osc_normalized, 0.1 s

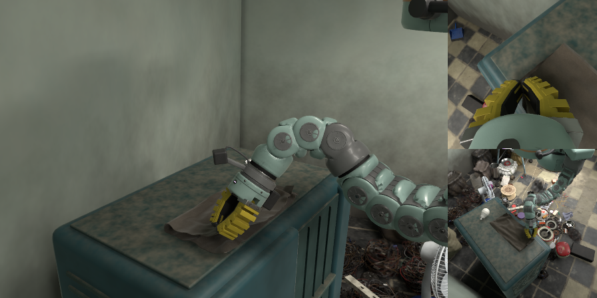R 571 -380 48, 62 -6 -78, -9 -100 0, 2. Camera 867 180 427, -44 -83 -34, -88 47 0

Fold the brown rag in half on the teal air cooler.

[0.007, 0.004, -0.025, 0.002, 0.015, 0.002, 0.90]
